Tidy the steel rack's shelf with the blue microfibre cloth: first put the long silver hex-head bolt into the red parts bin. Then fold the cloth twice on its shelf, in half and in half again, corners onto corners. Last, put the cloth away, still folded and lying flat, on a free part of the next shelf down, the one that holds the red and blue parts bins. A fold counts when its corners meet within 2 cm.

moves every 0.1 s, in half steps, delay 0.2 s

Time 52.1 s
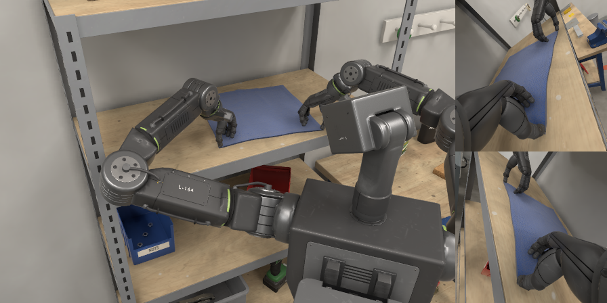C534 R562657521500600501411500545042t513512605i518567605m503567605r490568602l477569591e632624456 L497657502500600500449500414042t513488604i518433605m503433605r490433602l476431592e446630421

Li500501500
R499500496t500505500i500495500m500495500r500495500l500494500 L503500498t500495500i500505500m500505500r500505500l500506500
R495502494 L507500500
R492504493i500495500m500495500r500495500l500494500 L512502499t500495500i500505500m500505500r500505500l500506500
R490504493t500504500i500495500m500495500r500495500l500494500 L513502500t500496500i500506500m500505500r500506500l500506500
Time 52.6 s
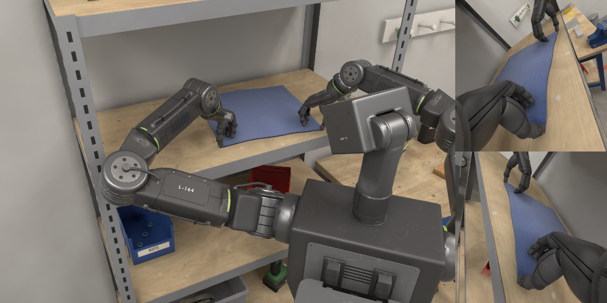C534 R561657521500600501411500545036t513515605i518564605m503564605r490564602l477565591e631624456 L497657502500600500449500414036t513485605i518436605m503437605r490437603l476436592e446630421

R490502493t500504500i500495500m500495500r500495500l500494500 L514502499t500496500i500505500m500505500r500506500l500506500
R488504491t500504500i500495500m500496500r500495500l500495500 L514502499t500496500i500505500m500505500r500506500l501505500
R490504493t500505500i500495500m500496500r500495500l500495500 L513502500t500496500i500505500m500505500r500506500l501505500
R490504493t500505500i500496500m500496501r500495500l500495500 L514502502t500495500i500505500m500504500r500506500l500505500
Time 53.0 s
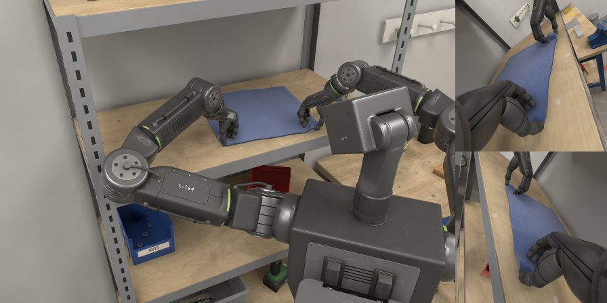C534 R560657520500600501411500545027t512519605i517558605m503558605r490559602l477558591e631624456 L499657502500600500449500414027t513482605i517442605m503442605r490443603l476442592e446630422

R491504494t501505500i500496500m500496501r500494500l500495500 L513502500t500495500i500505500m500504500r500506500l500505500
R494504495t501505499i500496500m500496500r500494500l500495500 Lt500495500i500505500m500504500r500506500l500505500
Rt501506500i501496500m500495500r500494500l500496500 L505504496t500495500i500505500m500504501r500506500l500505500
R499506496i501496500m500496500r500494500l500495500 L503504498t501494500i501505500m500504501r500506499l500505500
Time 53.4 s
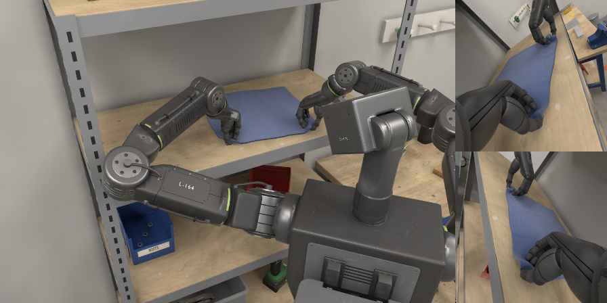C534 R558657520500600501411500545014t512525605i517551605m503552605r490551602l477552591e629624457 L501657503500600500449500414015t512476605i517449605m503449605r490451603l477449592e446629424

Rt500504500i500496500m500496500r500494500l500495500 Lt501494500i501505500m500505500r500506499l500505500
Rt500505500i500496501m500496501r500494500l500495500 Lt501494500i500505500m500505500r500506500l500505500
Rt500506500i500496501m500496501r500494500l500495500 Lt500493500i500506500m500505500l500505500
Rt500506500i500495500m500495500r500494499l500495500 Lt500492499i500506499m500505500r500504500l500505500
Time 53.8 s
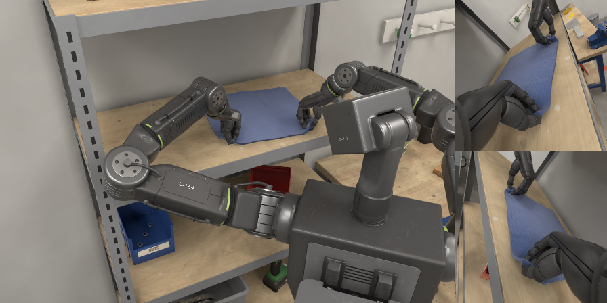C534 R557657520500600501411500545006t512529605i518547605m503547605r489544603l476546592e629624457 L501657503500600500449500414005t512472605i518454606m503454605r490458602l476455592e446629425

Rt500507499i500493498m500494499l501496500 Lt500495499i500507498m500506500
Ri500496499m500498499 Lt500493498i499504499m500503499
Rt501515495i499492497m501496498 Lt501485496i499507498m501503498
Rt502523492i499488496m501494497 Lt502477492i498511496m501505497
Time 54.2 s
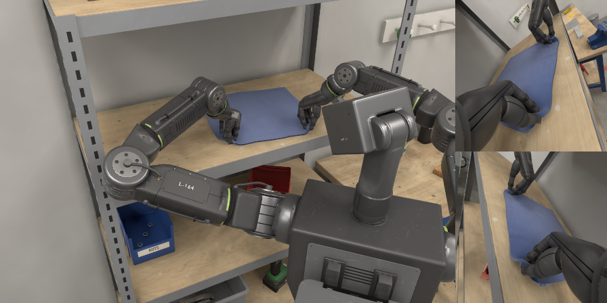C534 R557657520500600501411499545003t512529606i518545606m503545606r489539602l477540592e629624457 L501657503500600500449500414002t512471606i518456606m503458606r490462602l476460592e446629425

Rt503527488i499486494m501492496 Lt503472488i498514494m501507496
R506504495 L505502494500496500500
R511500492498500501500t502528488i496486494m500491496 L511496484501492502500
R522488483501500504500t501528489i493488495 L522486466501484502500t502473489
R536476475500500507500 L534474449501478504500
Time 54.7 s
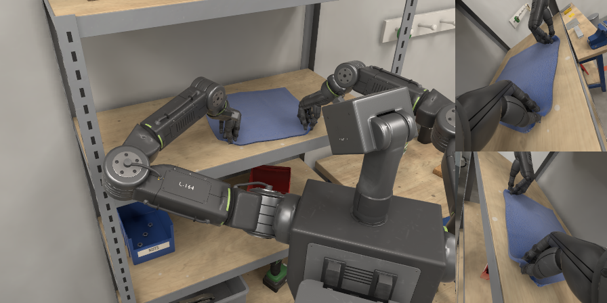C534 R558657520500600501411500545002t514530606i523542606m504545606r489539602l477540592e630624456 L501657503500600500450500413000t513469606i521457606m504457606r490462602l476460592e446629424

R548462471503500510500i498485494 L544464436501472504500
R550454467501500512500 L548458434501470504500
R549446468502502509500 L545452433503472500500m500508496
R543440470501504504500e535474473 L542446436505476496500
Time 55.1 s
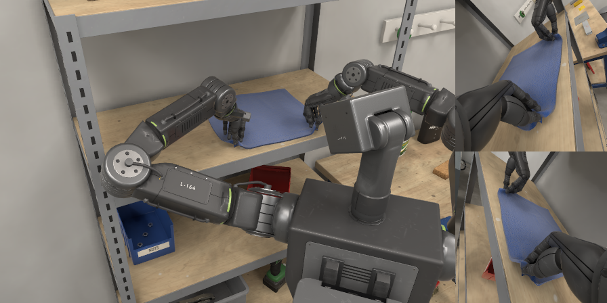C534 R562654517497600502411496545001t511530606i515544606m503544606r489539602l477540592e637623454 L506653496498600500460500408000t513469606i522457606m504457606r490462602l476460592e448624420

R538436474501506502500e527466469 L539440435505478494500
R536434475501506502500 L537434437506480491500t502473489
R531442479 L533438445506484491500
R527454482502504499500 L529450455504488492500
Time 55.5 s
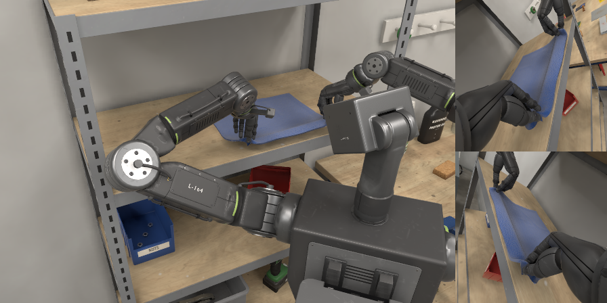C534 R570643512493600503412492547001t511530606i515544606m503544606r489539602l477540592e645617448 L514643484498600503477503403000t513468606i522457606m502457606r490462602l476460592e454615410

R519472488 L520466470504494495500i494515493m502509496
hold
Lt502474489
L500496497499500498500
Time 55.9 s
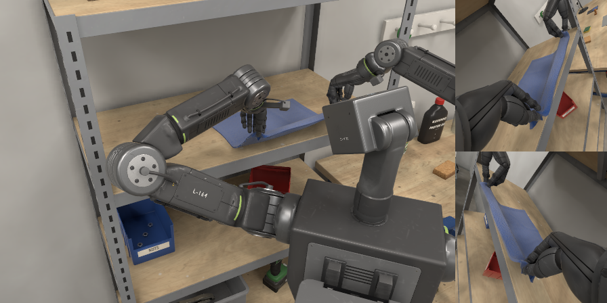C534 R574636509493600504413492549001t511530606i515544606m503545606r489538602l477540592e647615446 L519636478502600506484506402000t513467606i522456606m503456606r490462602l476460592e457613406

hold
Li496517493
L501498494
hold
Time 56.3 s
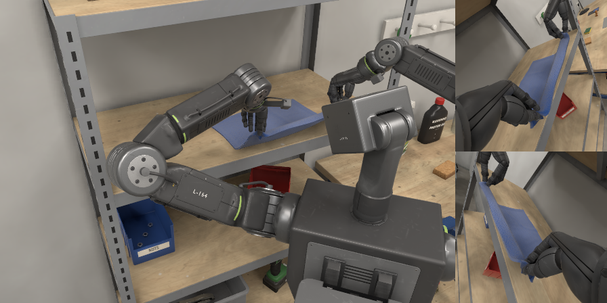C534 R574635510493600504413492549001t511530606i515544606m503545606r489538602l477540592e647615446 L519635478503600506484506401000t513467606i520454607m504456607r490462602l476460592e457612405

hold
hold
hold
hold
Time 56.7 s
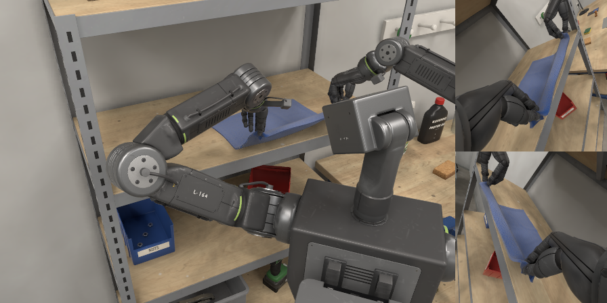C534 R574635509493600504413492549001t511530606i515544606m503545606r489538602l477540592e647615446 L519635477503600506484506402000t513467606i518454607m504456607r490462602l476460592e457613405

L502498496
hold
hold
hold
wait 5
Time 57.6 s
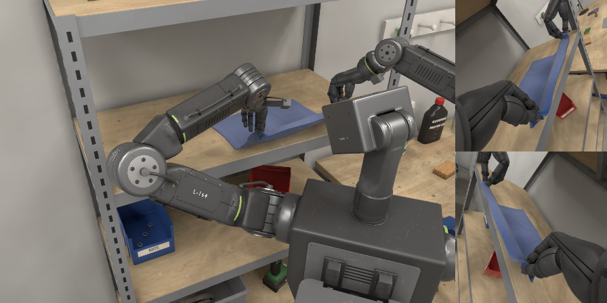C534 R574635510493600504413492549001t511530606i515544606m503545606r489538602l477540592e647615446 L519635477503600506484506402000t513467606i518454607m504456607r490462602l476460592e457613405

hold
R494498512501506502500 L491498512501496502500e506492501
R483498531502514503500 L480498533501490502500e508486507
R468498560505524506500 L464498562501484502500e501486532
R456498584508532507500 L450500586501478502500e497488555
R448504600510536510500 L442504602501474502500
R443512604511538512500 L440512606501472502500
